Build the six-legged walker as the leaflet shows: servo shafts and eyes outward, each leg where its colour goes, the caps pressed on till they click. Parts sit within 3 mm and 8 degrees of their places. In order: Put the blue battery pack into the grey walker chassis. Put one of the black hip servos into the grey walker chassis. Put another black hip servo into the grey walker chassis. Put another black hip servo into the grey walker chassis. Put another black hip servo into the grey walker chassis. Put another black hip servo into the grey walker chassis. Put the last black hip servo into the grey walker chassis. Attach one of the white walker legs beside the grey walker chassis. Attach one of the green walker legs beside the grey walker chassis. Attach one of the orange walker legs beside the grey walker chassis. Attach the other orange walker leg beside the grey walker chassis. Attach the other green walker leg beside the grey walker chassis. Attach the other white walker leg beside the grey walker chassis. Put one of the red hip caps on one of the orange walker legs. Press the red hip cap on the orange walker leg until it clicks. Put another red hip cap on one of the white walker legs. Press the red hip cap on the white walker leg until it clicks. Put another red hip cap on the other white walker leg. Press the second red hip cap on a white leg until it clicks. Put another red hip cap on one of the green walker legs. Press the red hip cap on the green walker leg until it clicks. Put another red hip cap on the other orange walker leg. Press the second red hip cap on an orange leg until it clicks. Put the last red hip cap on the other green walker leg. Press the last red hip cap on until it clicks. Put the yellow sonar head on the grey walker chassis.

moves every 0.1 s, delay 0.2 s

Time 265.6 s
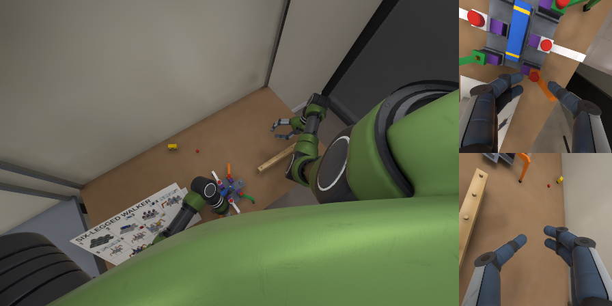C568 R550713371424564512458438566027t500477646i512521647m488522647e559650297 L489720276501600500575499434040t500529646i512472647m488472647e433652214

R430509493483543497500 L467499456500494500500
R431508493482542497500 L464506451500494501500
R432506493481542497500 L466511453501494502500
R432506493480542497500 L470512458501495502500
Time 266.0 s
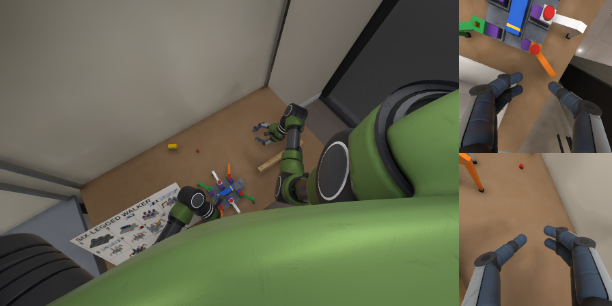C568 R529716369437571532491453588027t500477646i512521647m488522647e551654283 L480719264502600500579498439040t500529646i512472647m488472647e427646199

R432505493480542498500 L477511467501496502500
R431506493480542498500 L483508475500497502500
R431505494480543499500 L490505485
R431505493480544499500
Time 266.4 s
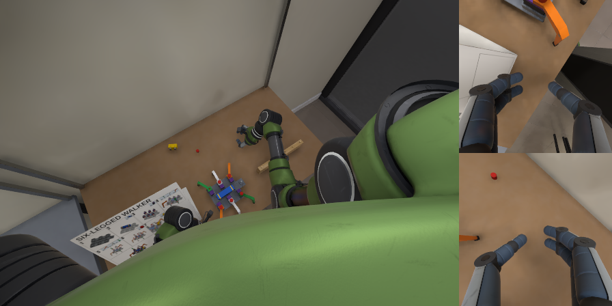C568 R507718368460583540535474590027t500477646i512521647m488522647e548654277 L471723252500600501582500443040t500529646i512472647m488472647e424639187

R431505493480544500500
R430505493480545500500
R430506494480545501500
R431508493480546501500
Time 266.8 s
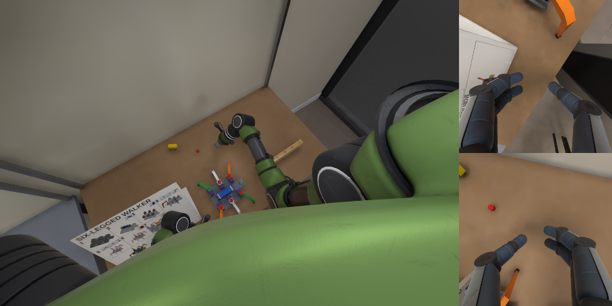C568 R481721364485594532581493558027t500477646i512521647m488522647e544654280 L470723250499600500582501443040t500529646i512472647m488472647e423638185

R434512494480547501500
R439517494481547501500
R450523496483544502500
R463528497486539502500
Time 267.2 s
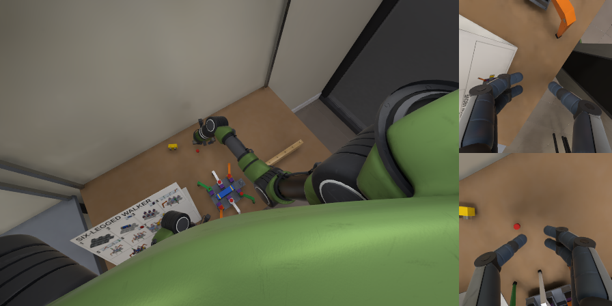C568 R461725362498599515599500514027t500477646i512521647m488522647e533651290 L470723250499600500582501443040t500529646i512472647m488472647e424638185

R478529499490531501500
R489527499493523501500
R496523500497513500500
R500519500499506500500
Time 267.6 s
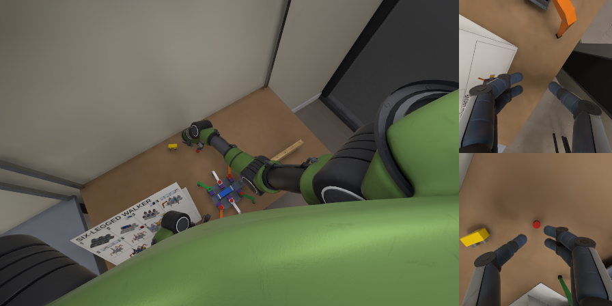C568 R451736360500600500596500471027t500477646i512521647m488522647e524647297 L470723250499600500582501443040t500529646i512472647m488472647e424638185

R501514500
R501509500
R500505499
hold
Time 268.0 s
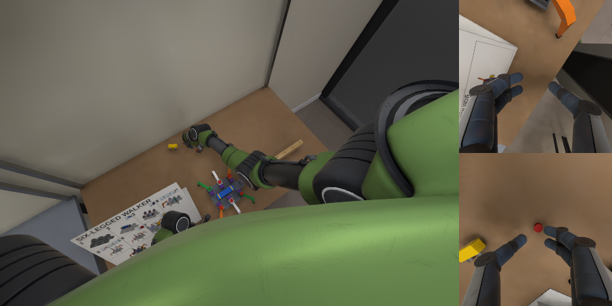C568 R451741360501600499595499468027t500477646i512521647m488522647e521645300 L470723249499600500582501443040t500529646i512472647m488472647e424638185

R501500499
hold
hold
hold
hold
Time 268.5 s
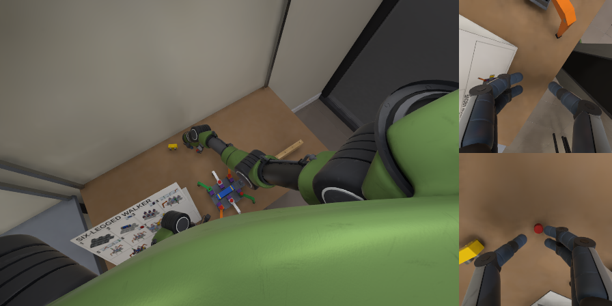C568 R451741360501600500595499469027t500477646i512521647m488522647e521645300 L470723250499600500582501443040t500529646i512472647m488472647e424638185

R501499500 L502500500
R502499500
L502500500
hold
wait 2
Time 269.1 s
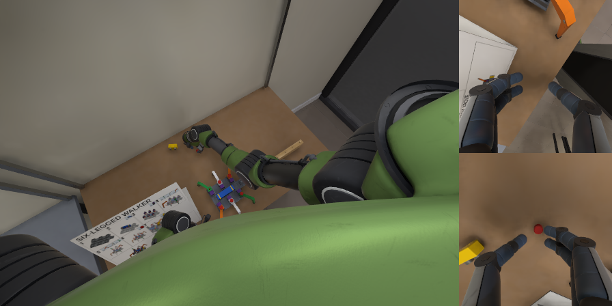C568 R451741360501600500595499469027t500477646i512521647m488522647e521645300 L470723250499600500582501443040t500529646i512472647m488472647e424638185

R503502500500500501500
R505505500
R505508500
R503510500
R501511500
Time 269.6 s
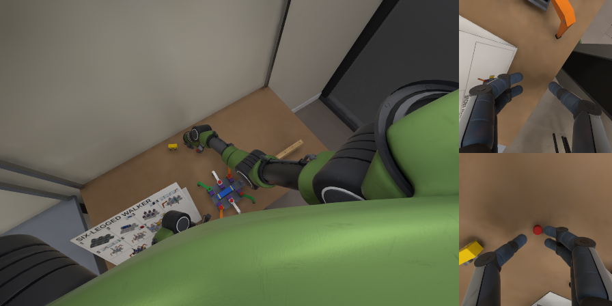C568 R452743361500600500595500469027t500477646i512521647m488522647e521645300 L470723250499600500582501443040t500529646i512472647m488472647e424638185

R501511500t500505500i500494500m500495500
R501509499m500494500
R501506499t500505500i500494500m500494500
Rt500505500i500493500m500494500
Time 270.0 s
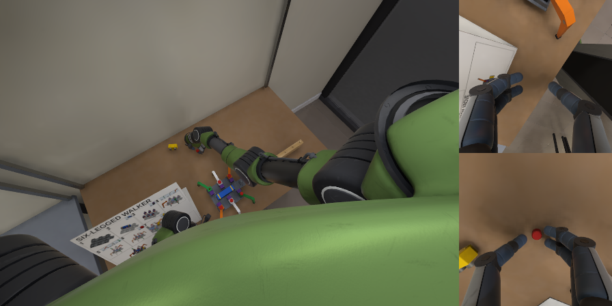C568 R453747361500600500595500469020t500481646i512518647m488519647e519643303 L470723250499600500582501443040t500529646i512472647m488472647e424638185

Rt500505500i500493500m500494500
Rt500505500i500493500m500494500
Rt500501500i500496499m500493499
Rt500503498m500497498
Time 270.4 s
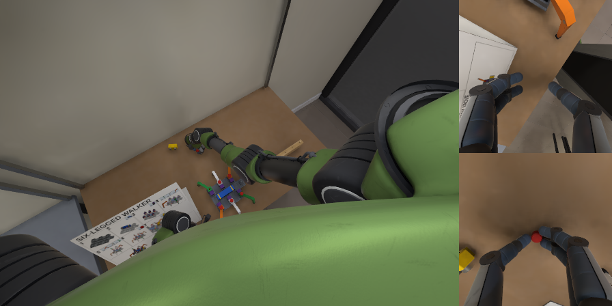C568 R452748361500600500595500469011t500485646i512512648m488513647e518643304 L470723250499600500582501443040t500529646i512472647m488472647e423638185

Rt500507497i500495497m500496498
R501497500t500511496i500493497m500495497
R501494500t500510496m500494497
R501487499m500493497
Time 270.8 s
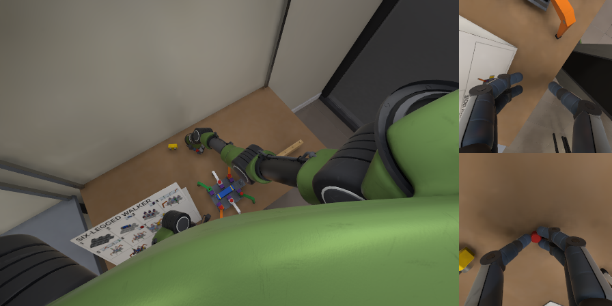C568 R452748361500600500595500469008t500486645i512511647m488512647e518643303 L470723250499600500582501443040t500529646i512472647m488472647e424638185

R501481498
R502475494501494500500t500508497
R505472487500488500500
R510470473500480500500
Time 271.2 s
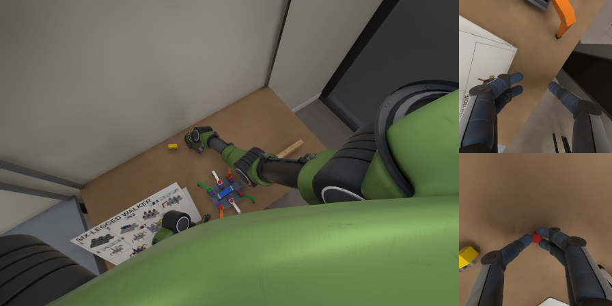C568 R452742360500600500595500470007t500487645i512511647m488512647e522646299 L470723250499600500582501443040t500529646i512472647m488472647e423638185

R515469458499474500500
R519469444499469500500
R522469435499467500500
R524470430499465500500
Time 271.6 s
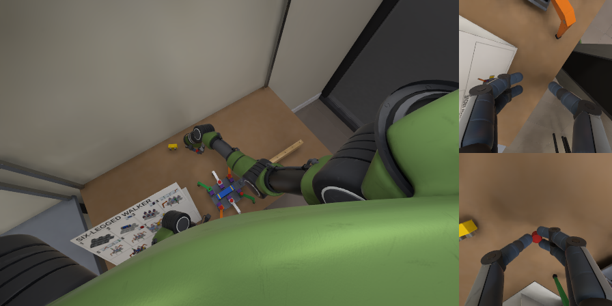C568 R457732348500600500600500497007t500487645i512511647m488512647e532651288 L470723250499600500582501443040t500529646i512472647m488472647e424638185

R525471428499465500500
R527473428499464500500
R528477429499464500500
R527486435499465500500
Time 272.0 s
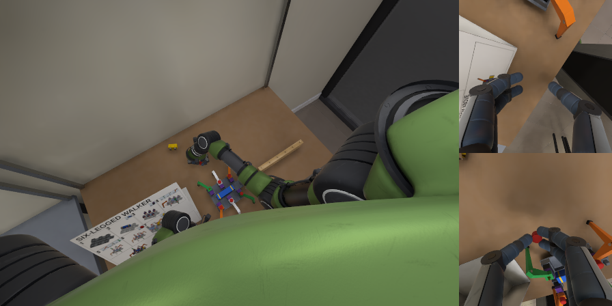C568 R465721325500600500593500538007t500487645i512511647m488512647e545654274 L470723250499600500582501443040t500529646i512472647m488472647e423638186

R524496443499468500500
R517507459499473500500
R510514474499479500500
R504517487499487500500
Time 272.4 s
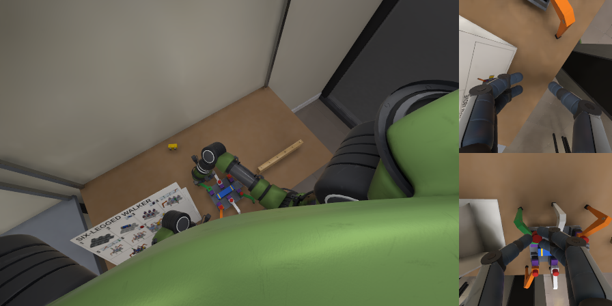C568 R474719305500600501571500570007t500487645i512511647m488512647e555654266 L470723250499600500582501443040t500529646i512472647m488472647e423638186

R502517495
R501514498
R500511500
R500506500
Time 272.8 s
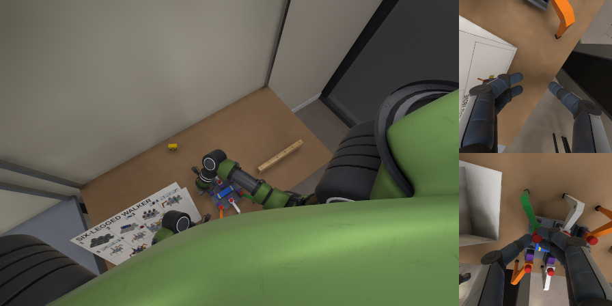C568 R475724302500600500563500578007t500487645i512511647m488512647e555654266 L470723250499600500582501443040t500529646i512472647m488472647e423638186

R500503500
hold
hold
R501500500
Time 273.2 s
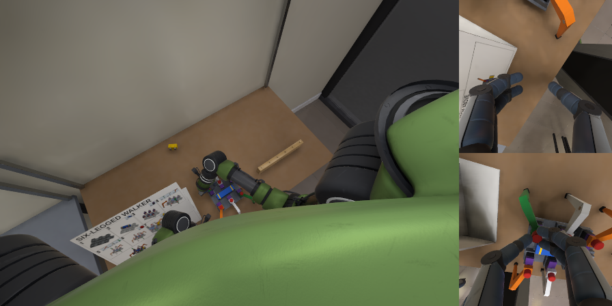C568 R474726302500600500563500578007t500487645i512511647m488512647e555654267 L470723250499600500582501443040t500529646i512472647m488472647e423638186

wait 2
R501501500501499500500
R501503500501499501500
R501504500i500492497
R501504500
R501504500
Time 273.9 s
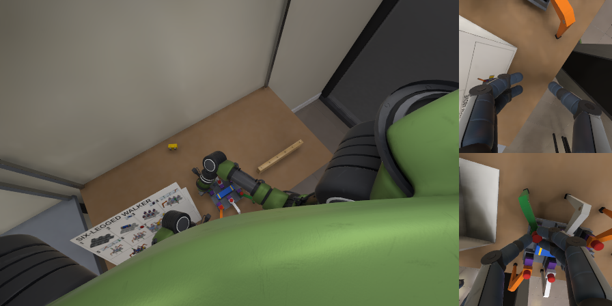C568 R475727302499600500562500578007t500487645i512511647m488512647e555654266 L470723250499600500582501443040t500529646i512472647m488472647e423638186

R500504500
hold
hold
hold
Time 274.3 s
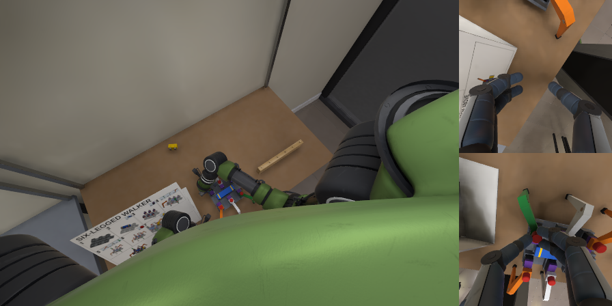C568 R475728302499600500562500578007t500487645i512511647m488512647e555654267 L470723250499600500582501443040t500529646i512472647m488472647e423638186

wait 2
Rt500506498i500494497m500495498
Rt500502499i500498499m500498499
Rt500499500i500501500m500501500
Rt500498500i500502500m500502500
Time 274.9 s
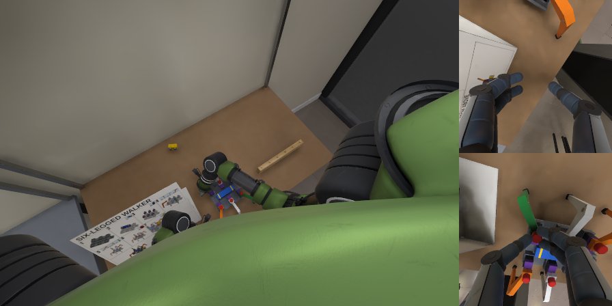C568 R475728302499600500562500578008t500486645i512511647m488512647e555654267 L470723250499600500582501443040t500529646i512472647m488472647e423638186

Rt500497500i500503500m500503500
Rt500496500i500504500m500504500
Rt500495500i500507500m500506500
Rt500497500m500504500
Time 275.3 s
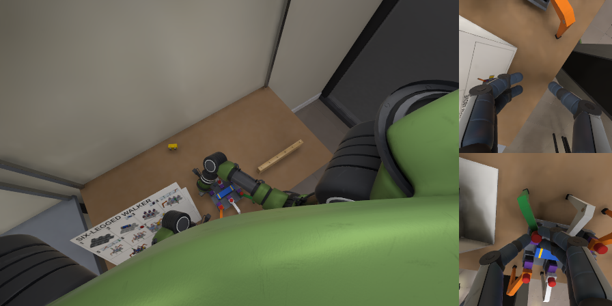C568 R475728302499600500562500578013t500483645i512513647m488514647e555654267 L470723250499600500582501443040t500529646i512472647m488472647e423638186

Ri500504500
Ri500501500
hold
R501497500
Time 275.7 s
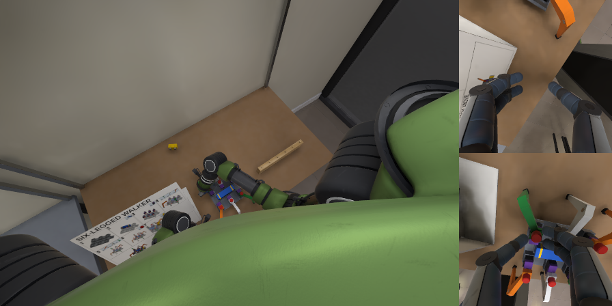C568 R475728302499600500562500578022t500480645i512519647m488519647e555654267 L470723250499600500582501443040t500529646i512472647m488472647e423638186

R501494500
R502492501500501499500
R502491503t500504500i500495500m500496500
R502492503t500505500i500494500m500495500
R501493502i500494500m500495500
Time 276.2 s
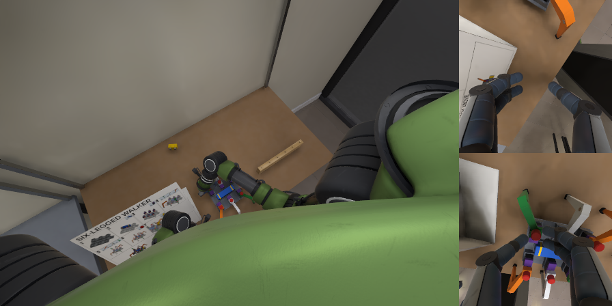C568 R475726302500600500563500578019t500482645i512517647m488517647e555654266 L470723250499600500582501443040t500529646i512472647m488472647e423638186

R501496500t500505500i500494500m500495500
Rt500505500i500494500m500495500
Rt500505500i500494500m500495500
Rt500505500i500494499m500495500
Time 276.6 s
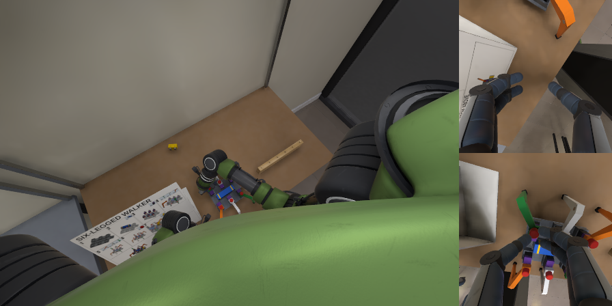C568 R475724303500600500563500578006t500488645i512510647m488511647e555654266 L470723250499600500582501443040t500529646i512472647m488472647e423638186

R500501500t500505500i500495499m500494500
R500503500t500505500m500495500
R500504500t500503499i500497499m500497499
R501505500t500509496i500492497m500493497
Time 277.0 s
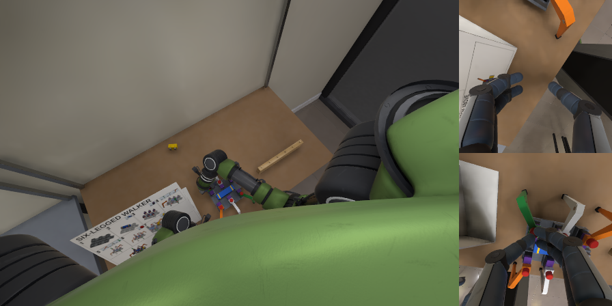C568 R475725303500600500563500578000t500493645i512505646m488506647e555654266 L470723250499600500582501443040t500529646i512472647m488472647e423638186

R501507500t500515492i500487494m500488494
R501509500t500516492i500486494m500487494
R500509500t500508496i500492497m500493497
R501511500t500513493i500488494m500490495
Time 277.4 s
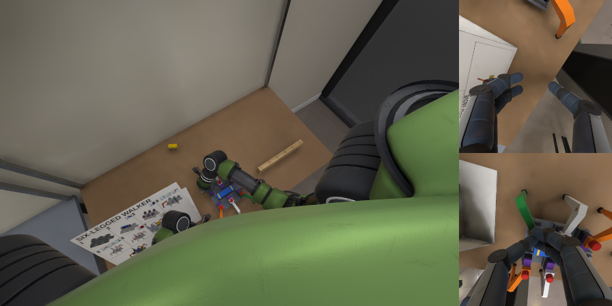C568 R475727303500600500563500578000t500497643i512502645m488502645e555654267 L470723250499600500582501443040t500529646i512472647m488472647e423638186

R501511500500500499500t500515491i500486493m500487494
hold
hold
Rm500488495
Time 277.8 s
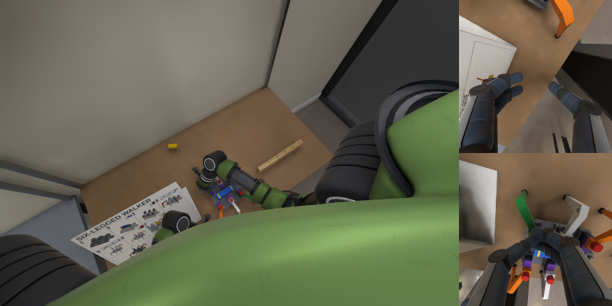C567 R474727303500600501563500578000t500499642i512501645m488502644e554654268 L470723250499600500582501443040t500529646i512472647m488472647e423638186

hold
R502508500t500512494i500488494m500490496
R502504500t500510495i500490495m500492497
R502500500t500508497i500492496m500493498
R502497499t500502499i500498498m500499500
R502494499t500491502i500509501m500509502
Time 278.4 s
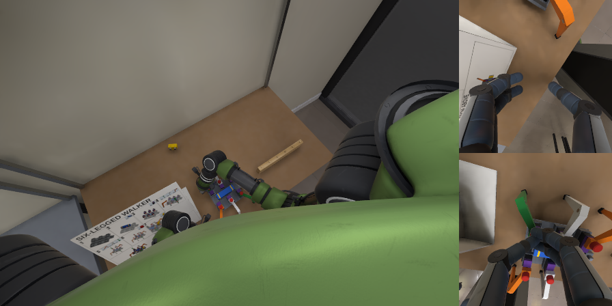C567 R475727303500600500563499578000t500498642i512501645m488502644e554654267 L470723250499600500582501443040t500529646i512472647m488472647e423638186

R501494499t500484502i500516501m500516502
Rt500484502i500516501m500515501
R501499500m500511501
R500501500t500495501
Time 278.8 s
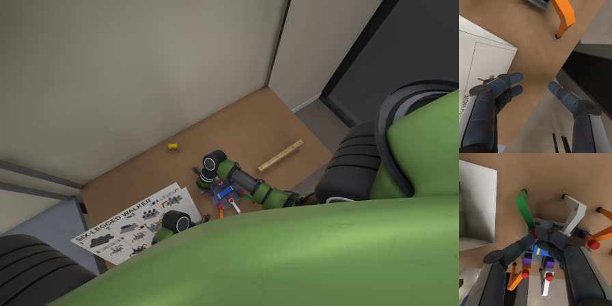C568 R475725303500600500563499578016t500483645i512516646m488516646e555654267 L470723250499600500582501443040t500529646i512472647m488472647e423638186

R499504498
R497507496
R498509497 L501500500
R499508498
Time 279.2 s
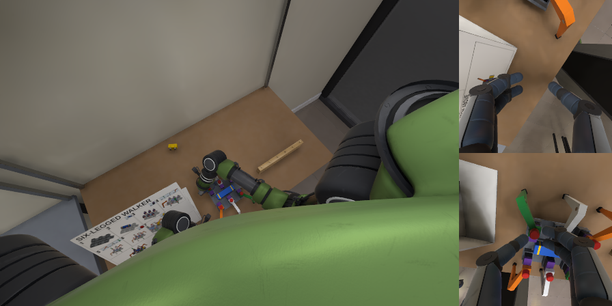C568 R475727302501600500563499578022t500480646i512519646m488519647e555654267 L470723250499600500582501443040t500529646i512472647m488472647e423638186

hold
hold
hold
Rt500505500i500496500m500496500
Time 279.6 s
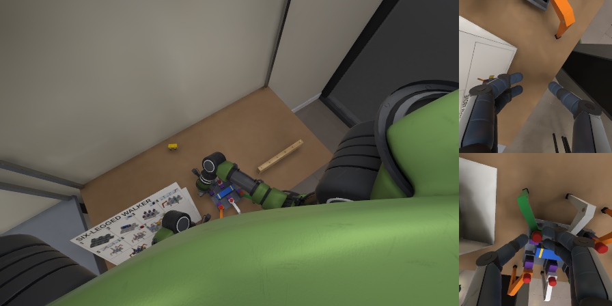C568 R474728302500600500563499578022t500480646i512519646m488519647e554654267 L470723250499600500582501443040t500529646i512472647m488472647e423638186

Rm500495500
Rt500505500i500496500m500495500
Rt500506500i500495500m500495500
Rt500505500m500495500
Rt500501500i500495500m500499500
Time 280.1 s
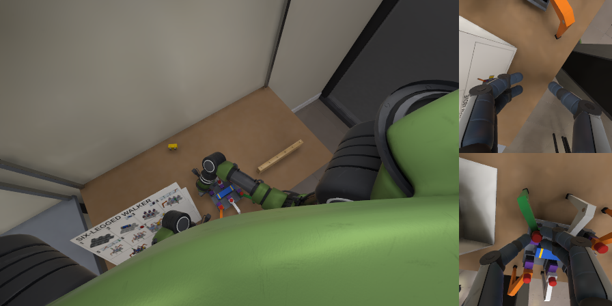C568 R474728302500600500563499578012t500485646i512515646m488514647e554654267 L470723250499600500582501443040t500529646i512472647m488472647e423638186

Ri500495500
Rt500503499i500499500m500498499
Rt500507498i500499499m500495499
Rt500509497i500497498m500493498
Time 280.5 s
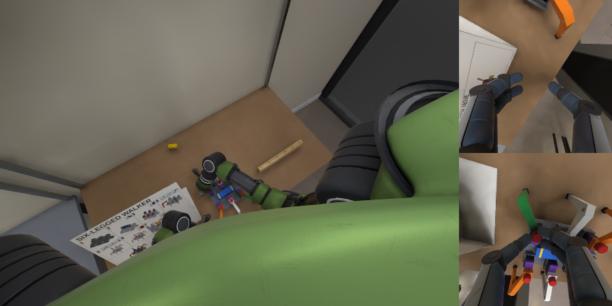C568 R474728302500600500563499578010t500486646i512511647m488514647e554654267 L470723250499600500582501443040t500529646i512472647m488472647e423638186

Ri500496498
R501499500i500495498
R501498500
Rm500493497
Rt500507497
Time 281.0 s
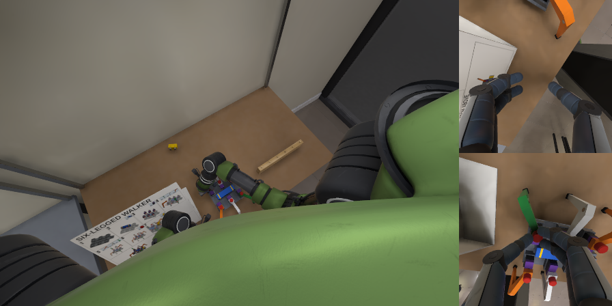C568 R474728302500600500563499578007t500488646i512511646m488514647e555654267 L470723250499600500582501443040t500529646i512472647m488472647e423638186

Rt500506498i500498500
Rt500505498m500495498
Ri500499500m500496499
Ri500498499
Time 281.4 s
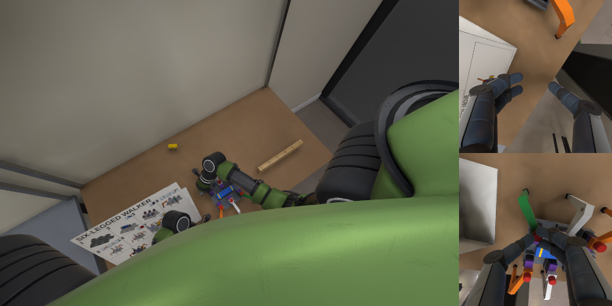C568 R474728302500600500563499578003t500490645i512509646m488511646e555654267 L470723250499600500582501443040t500529646i512472647m488472647e423638186

Rt500503499
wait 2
R500499500
R500498500
R500497500
hold
Rm500495499
hold
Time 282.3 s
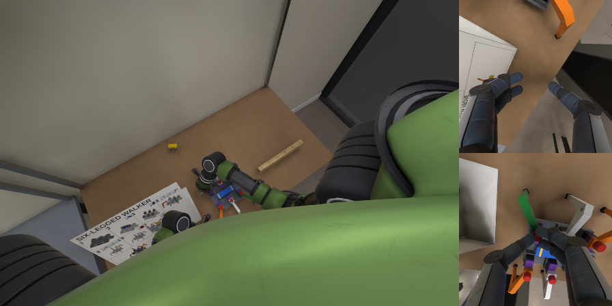C568 R474727302500600500563499578003t500491645i512509646m488511646e555654267 L470723250499600500582501443040t500529646i512472647m488472647e423638186

Rm500495498
R501500500t500504498m500496498
hold
hold
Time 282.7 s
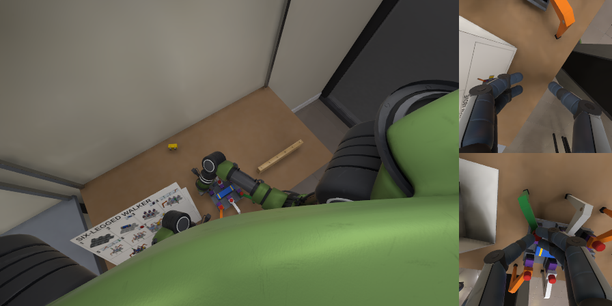C568 R474727302500600500563499578002t500491645i512509645m488511647e555654267 L470723250499600500582501443040t500529646i512472647m488472647e423638186

hold
R501496500t500504499m500495498
R501492500i500498499
Rt500504499m500495498
